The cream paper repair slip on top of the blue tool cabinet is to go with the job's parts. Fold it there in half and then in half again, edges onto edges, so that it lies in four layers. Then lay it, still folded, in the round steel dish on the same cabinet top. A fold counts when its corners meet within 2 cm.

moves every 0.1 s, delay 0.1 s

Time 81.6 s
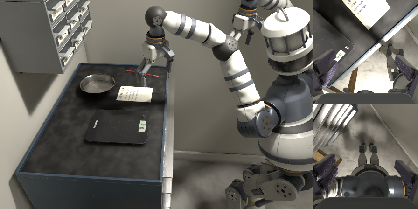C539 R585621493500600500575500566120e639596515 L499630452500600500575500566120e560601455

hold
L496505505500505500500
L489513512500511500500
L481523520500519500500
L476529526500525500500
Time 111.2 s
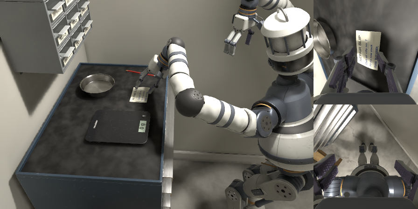C539 R585621493500600500575500566120e639596515 L488656474447585505585553492050e525622406

L516496499502491498500e499500505
L510496500505482494522e501494512
L507497501507473491500e502492517
L505497500508467489523e502492519
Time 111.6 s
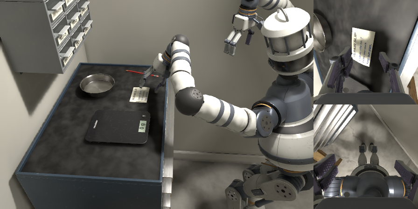C539 R585621493500600500575500566120e639596515 L493654474453588500587547513072e525621409

L502499500509464488500e501495520
L498501501509463488512
L493504502509464489500
L490506501509464489510
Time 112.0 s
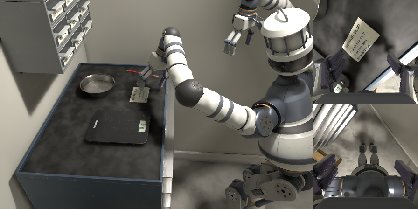C539 R585621493500600500575500566120e639596515 L493654474470595491575529560095e526620417

L488507501509464489500
L486508501509464489509
L485508502509464490500e495509513
L486509502509465490505
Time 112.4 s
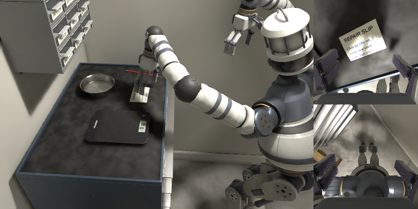C539 R585621493500600500575500566120e639596515 L488657475490599493540510591113e525621423

L488507502508471492500
L491506502506480495500
L495502501503490498500
hold
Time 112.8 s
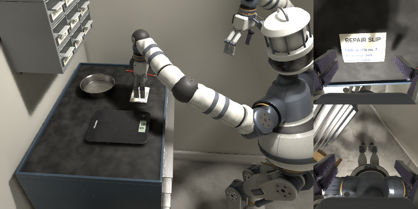C539 R585621493500600500575500566120e639596515 L484659476500600500511500599118e524624425

hold
hold
L500504498500500500500
L500508496
L500512496
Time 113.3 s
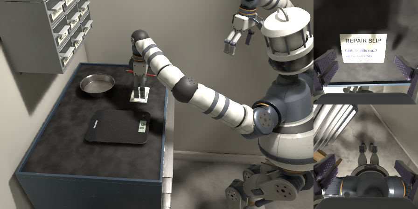C539 R585621493500600500575500566120e639596515 L484660475500600500510500600118e523624424

L500514498
L501513499
L500509500
L500504500
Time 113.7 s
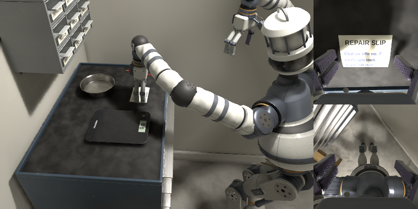C539 R585621493500600500575500566120e639596515 L484665474500600500510500600118e522626422

L500502500
hold
L500500500500500500480
hold
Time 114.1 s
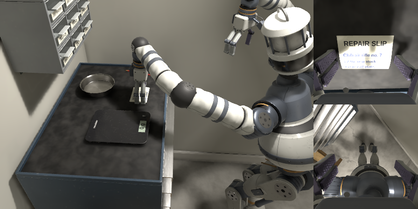C539 R585621493500600500575500566120e639596515 L484666474500600500510500600118e522626421

hold
hold
hold
hold
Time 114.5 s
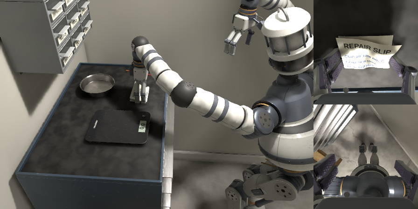C539 R585621493500600500575500566120e639596515 L484665474500600500510500600099e522626422

L500504500500500500497
hold
L499505500500500500490
L499503500
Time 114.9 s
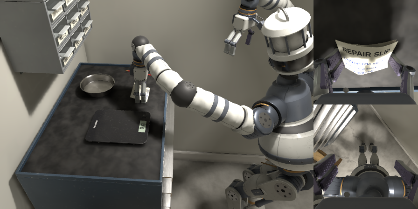C539 R585621493500600500575500566120e639596515 L484665474500600500510500600096e522626422

L499504501500500500490
L499503500500500500490
L499503500500500500490
L499502500500500500490
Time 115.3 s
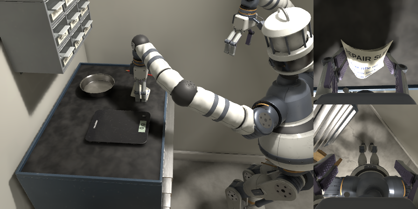C539 R585621493500600500575500566120e639596515 L484663474500600500510500599073e523625422

L499502501500500500490
L499501500500499500490
L499501500500499500490
L499501500500500500490
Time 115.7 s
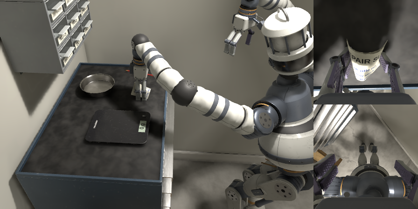C539 R585621493500600500575500566120e639596515 L484663474500600500510500600054e523625422

L499501500500500500490
L499500500500500500490
L500500500500500500490
L500500500500500500490
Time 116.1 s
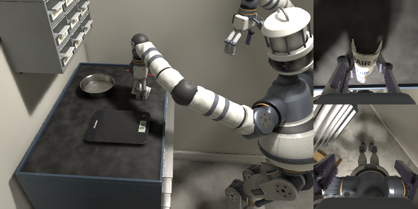C539 R585621493500600500575500566120e639596515 L484662474500600500510500600034e523625423

L500500500500500500490
L500500500500500500490
L500500501500500500490
L500500500500500500490
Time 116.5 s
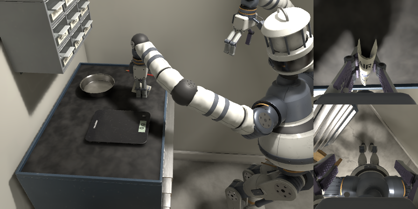C539 R585621493500600500575500566120e639596515 L484662474500600500510500600013e523625423

L500500500500500500494
L500501500500500500494
hold
L500500500500500500495
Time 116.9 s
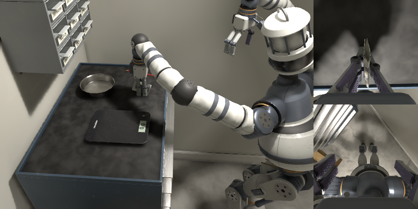C539 R585621493500600500575500566120e639596515 L484663474500600500510500600002e523625423

hold
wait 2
L500501500500500500540
L500501500500500500540
L500500500500500500540
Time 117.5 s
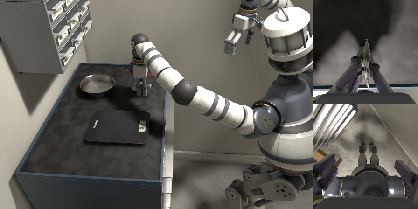C539 R585621493500600500575500566120e639596515 L484663474500600500510500600001e523625423

L500500500500500500540
L500500500500500500540
L500500500500500500539
hold
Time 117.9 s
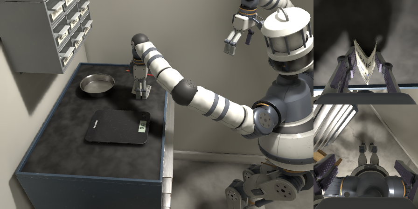C539 R585621493500600500575500566120e639596515 L484663474500600500510500600041e523625423

hold
hold
hold
hold
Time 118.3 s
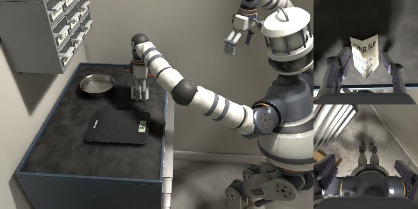C539 R585621493500600500575500566120e639596515 L484662474500600500510500600070e523625423

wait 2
L486491501500500500490
L474483503500500500466
L478485503
L490494502
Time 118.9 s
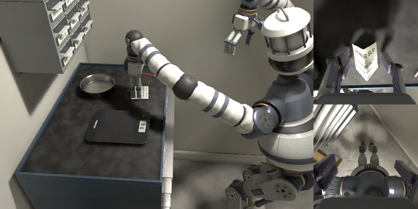C539 R585621493500600500575500566120e639596515 L477658475501600500510499600064e525624433

hold
hold
L500500500
L500500500500500500490
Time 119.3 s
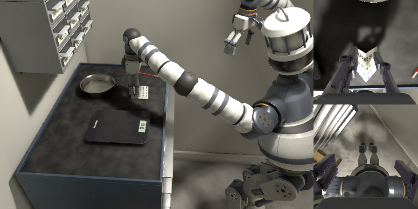C539 R585621493500600500575500566120e639596515 L477658475500600500510500600036e525624434

L500499500500500500490
L500499500500500500490
L500498500500500500490
L500497500500500500490
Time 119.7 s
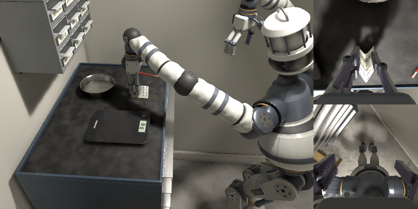C539 R585621493500600500575500566120e639596515 L477657475500600500510500600026e525624435

hold
L500499500500500500490
L500500500500500500492
L500500500500500500492
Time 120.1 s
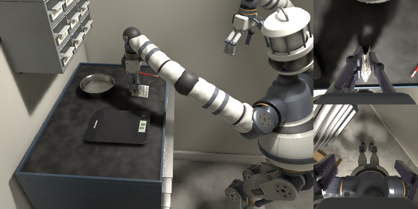C539 R585621493500600500575500566120e639596515 L477657475500600500510500600016e525624435

L500500500500500500492
hold
L500500500500500500495
hold
hold
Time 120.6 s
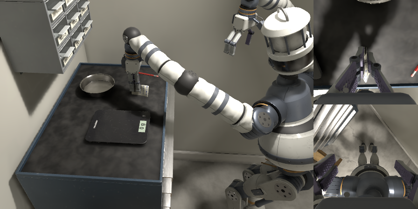C539 R585621493500600500575500566120e639596515 L477657475500600500510500600006e525624435

hold
hold
L500500500500500500538
hold
